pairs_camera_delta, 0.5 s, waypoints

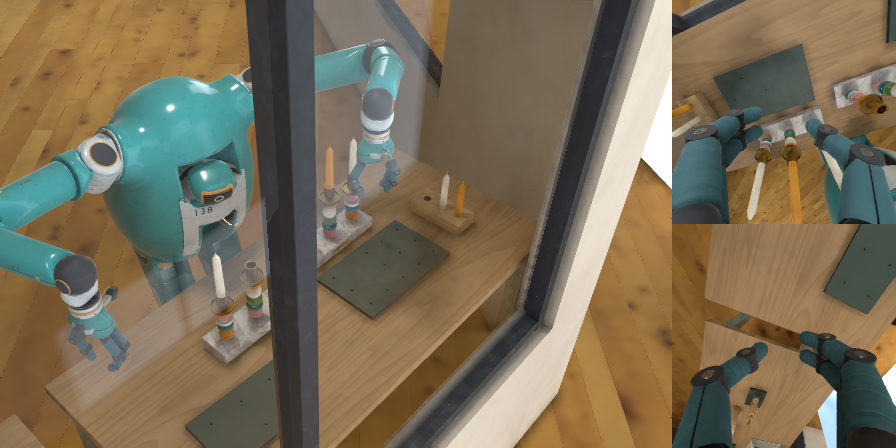R -461 265 1453, -1 75 67, 95 21 -22, 35, tips 0 -27 146, 12 25 146, -12 25 147. L 89 -87 1757, -1 75 67, -91 27 -32, 48, tips 0 33 145, 12 -32 147, -12 -32 147. Base. Camera 1432, 1 -75 -67

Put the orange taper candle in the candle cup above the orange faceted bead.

R: position x=+0 y=+0 z=+0 grip=+1 thumb thumb_x=+0 thumb_y=+0 thumb_z=+0 index index_x=+0 index_y=+0 index_z=+0 middle middle_x=+0 middle_y=+1 middle_z=+0 | L: position x=+143 y=-55 z=+127 rotation rx=+0.4 ry=-10.3 rz=-9.4 grip=+1 thumb thumb_x=+0 thumb_y=+0 thumb_z=+0 index index_x=+0 index_y=+1 index_z=+0 middle middle_x=+0 middle_y=+1 middle_z=+0 | base forward=+0 left=+0 turn_left=+0.0
